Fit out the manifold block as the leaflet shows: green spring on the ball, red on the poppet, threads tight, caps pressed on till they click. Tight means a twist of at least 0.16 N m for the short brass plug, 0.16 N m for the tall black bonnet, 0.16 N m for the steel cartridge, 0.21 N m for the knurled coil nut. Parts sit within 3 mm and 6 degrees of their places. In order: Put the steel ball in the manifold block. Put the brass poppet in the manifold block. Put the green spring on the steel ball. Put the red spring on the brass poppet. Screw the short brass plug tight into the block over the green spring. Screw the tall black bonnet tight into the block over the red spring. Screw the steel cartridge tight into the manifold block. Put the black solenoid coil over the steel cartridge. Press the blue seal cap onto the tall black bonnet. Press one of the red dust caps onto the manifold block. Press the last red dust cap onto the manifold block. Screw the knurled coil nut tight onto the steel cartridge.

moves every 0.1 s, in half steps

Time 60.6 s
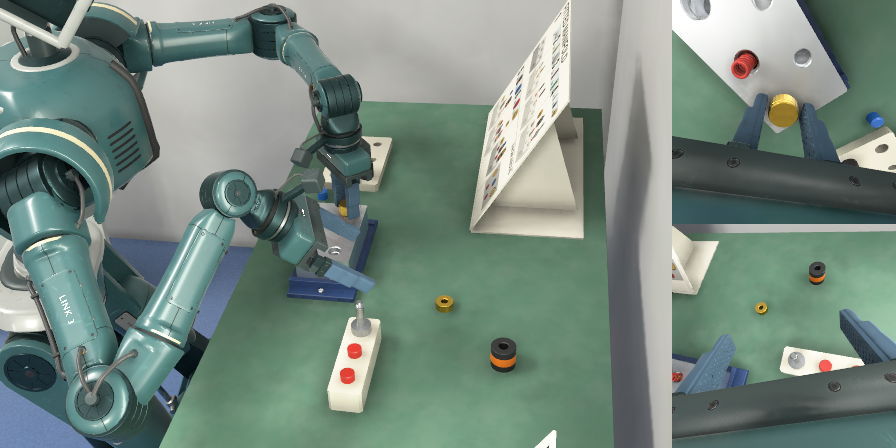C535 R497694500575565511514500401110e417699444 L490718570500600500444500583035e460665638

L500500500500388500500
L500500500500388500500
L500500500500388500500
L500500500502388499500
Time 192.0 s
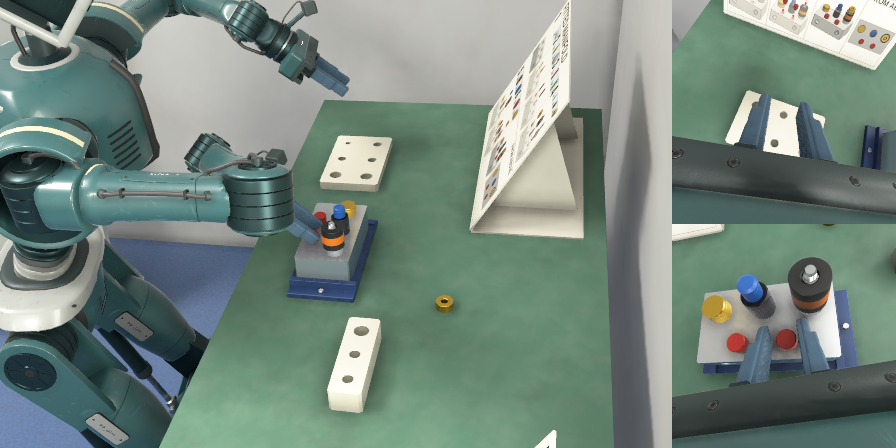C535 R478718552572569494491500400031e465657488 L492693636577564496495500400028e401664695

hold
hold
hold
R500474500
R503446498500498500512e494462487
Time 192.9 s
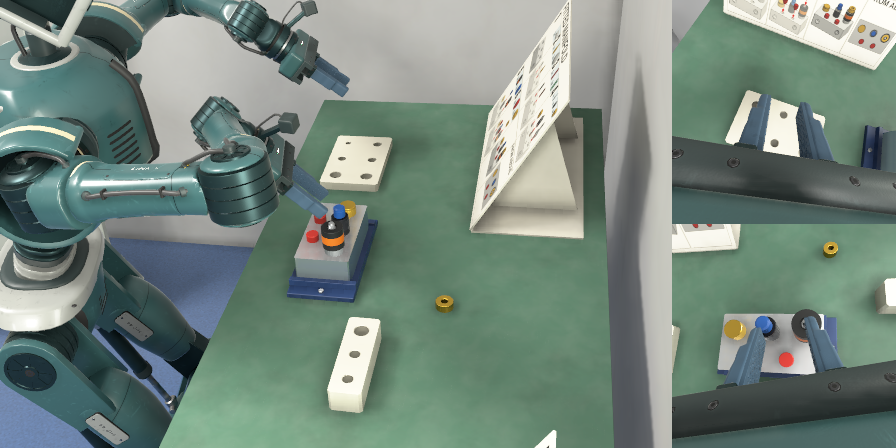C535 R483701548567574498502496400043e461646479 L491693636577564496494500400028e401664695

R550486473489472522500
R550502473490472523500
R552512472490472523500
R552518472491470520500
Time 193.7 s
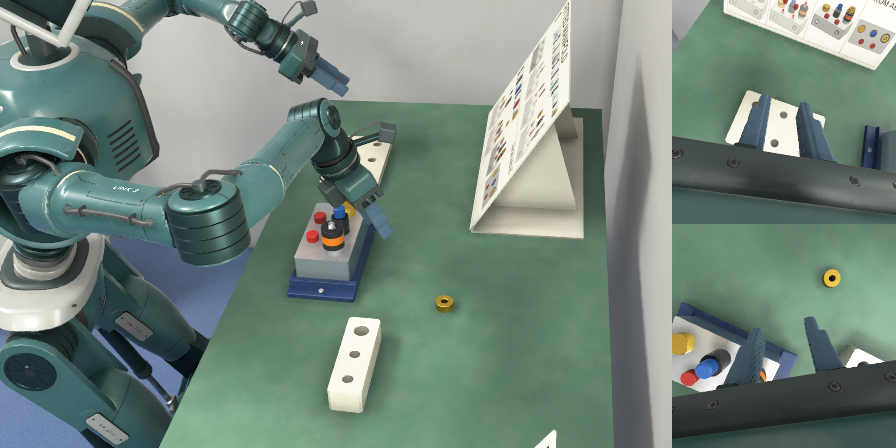C535 R505707536536593508545490411043e454648463 L491693636577564496495500400028e401664695

R549520469489470522500
R549520469489470522500
R549520469489472522500
R549522469489472522500
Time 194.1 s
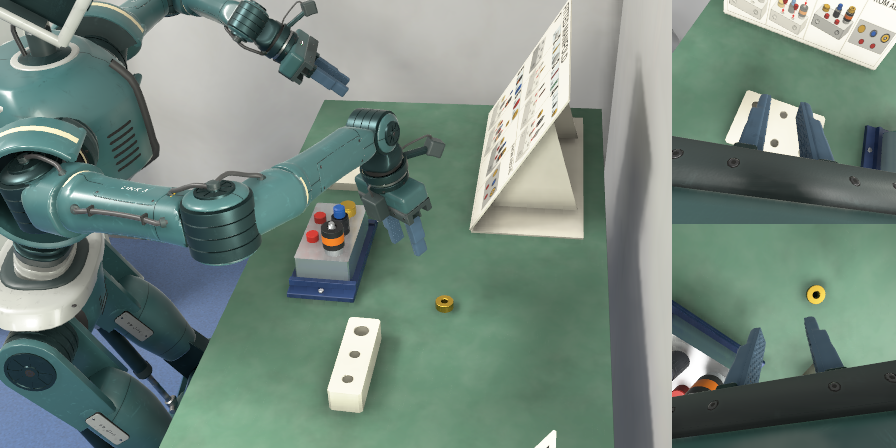C535 R515711529518598507565493424043e456650467 L492693636577564496495500400028e401664695

R549528469489470522500
R549536469489472522500
R542552472491476517500
R534566478493482513500
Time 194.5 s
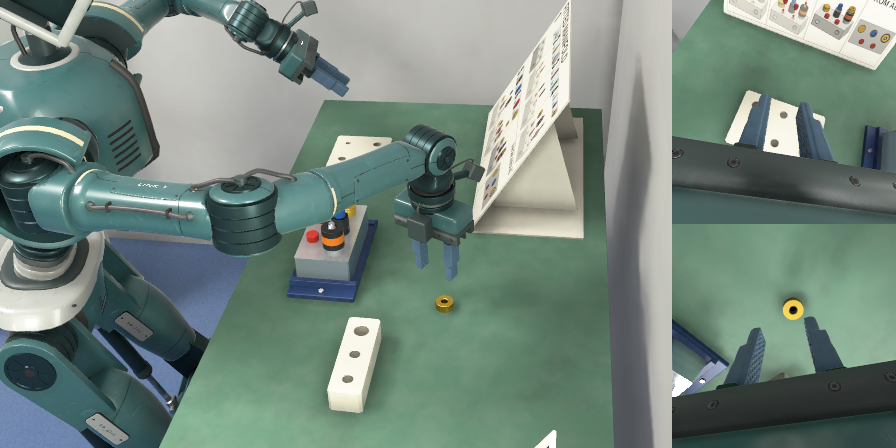C535 R525721523502600502579500438043e462656477 L492693636577564496495500400028e401664695

R520564487495488507500
R508552494
R502528496
R500510500
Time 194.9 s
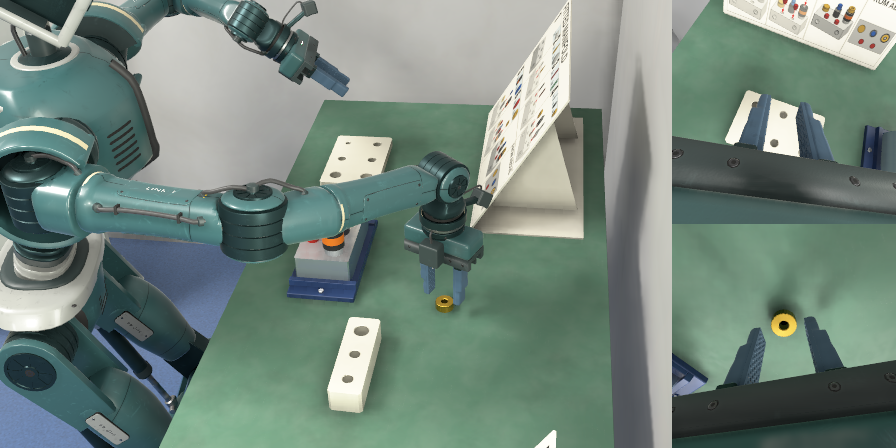C535 R526730521500600501581500441043e463662481 L492693636577564496494500400028e401664695

R501500502
hold
R500502500
R500512500
R500522500
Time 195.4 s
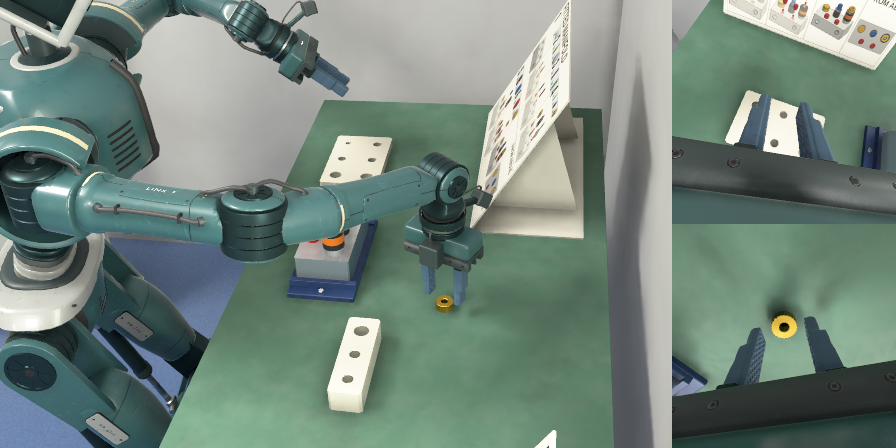C535 R526731521500600501581500441043e463662482 L491693636577564496494500400028e401664695

R500524500498500501500
R500522500
R500514500
hold
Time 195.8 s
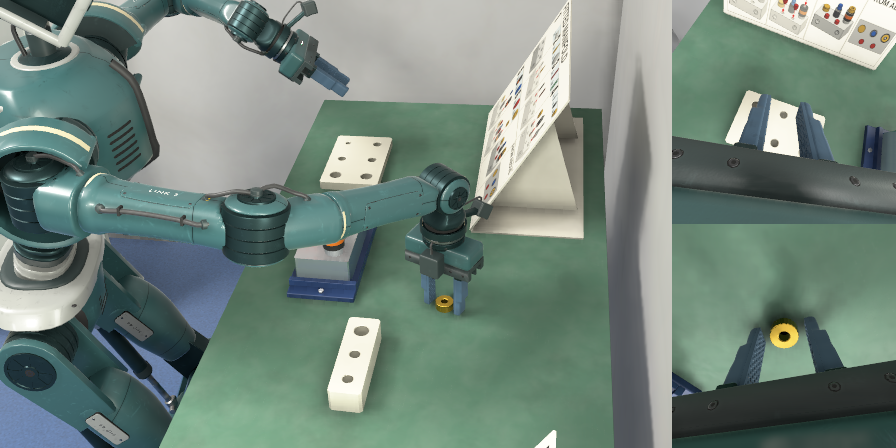C535 R526735521500600500581500441043e464664483 L492693636577564496495500400028e401664695

hold
R500500500500500500473
hold
hold
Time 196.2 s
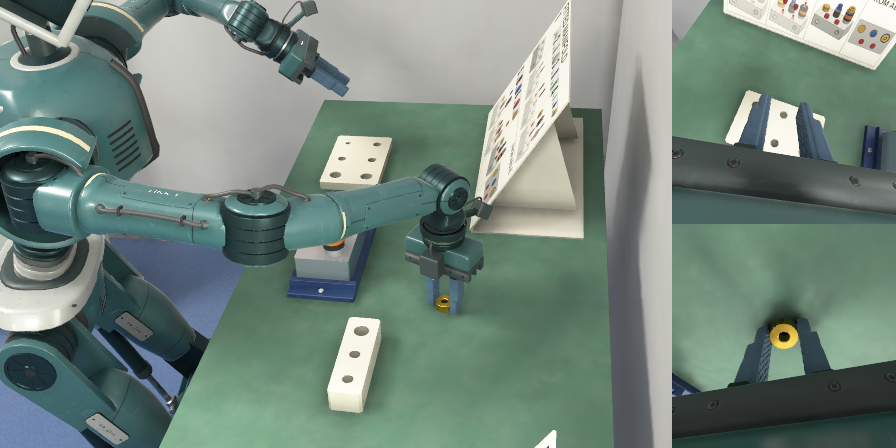C535 R526735521500600500581500441028e464664483 L492693636577564496494500400028e401664695

hold
hold
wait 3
R497474500
R494448502500498500500
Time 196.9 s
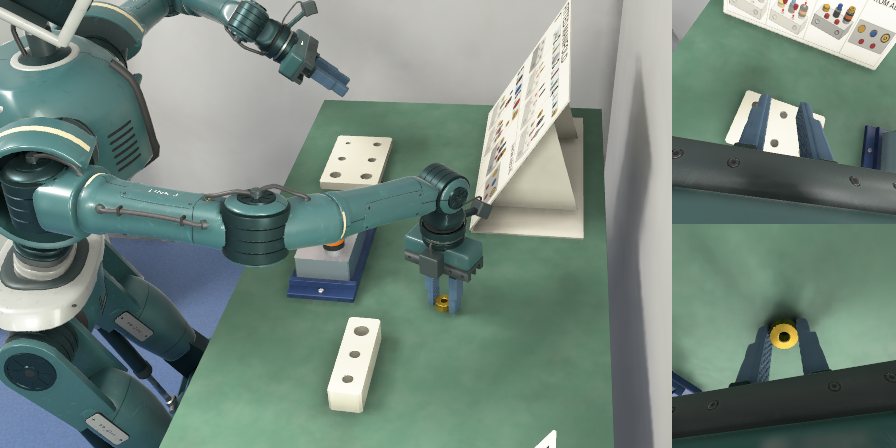C535 R526734521500600500581500441027e464664482 L492693636577564496494500400028e401664695

R483430508500490500500
R470430516501482502500
R456436522501474502500e491460476
R446446525500466500500e486460473
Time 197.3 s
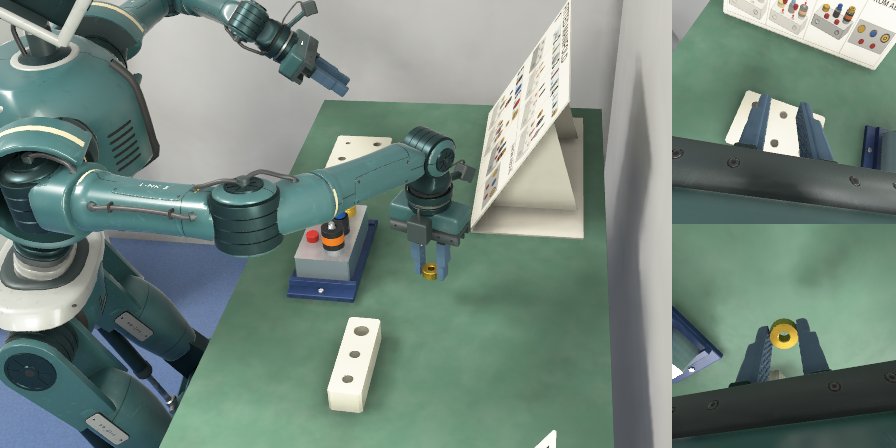C535 R520719525500600501588500452027e462655477 L492693636577564496494500400028e401663695

R441458526500464500500 Le502500499
R441464529500464503500
R442464530500464500500
R441468529500464500500
